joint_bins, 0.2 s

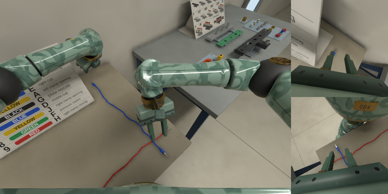R joints 79 15 -94 102 141 -118 105, 290 -45 136, -45 -16 -88, -38 92 3, 34. L joints 75 26 -79 65 75 -103 -46, 634 279 130, 32 40 -86, 86 -50 9, 34. Torso joints 411. Base. Head 0 53. Camera 117 0 580, 60 0 -80, 0 -100 0

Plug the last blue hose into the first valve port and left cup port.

125 121 115 105 150 118 119 78 124 113 117 107 112 121 142 78 128 128 128 128 128 128
